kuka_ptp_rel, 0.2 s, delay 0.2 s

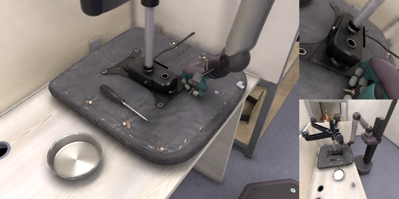R joints -18 52 1 121 40 -34 -8, 487 82 60, 4 -1 -100, 96 -27 4, 8, tips 17 30 106, 18 64 108, 6 43 74, -10 40 66, -21 39 60. Torso joints 730. Camera 145 753 740, 44 -57 -69, -80 -60 -1

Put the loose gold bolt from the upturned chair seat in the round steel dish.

PTP_REL {A1 0.12, A2 0.04, A3 0.08, A4 0.23, A5 -0.27, A6 -0.23, A7 0.22}
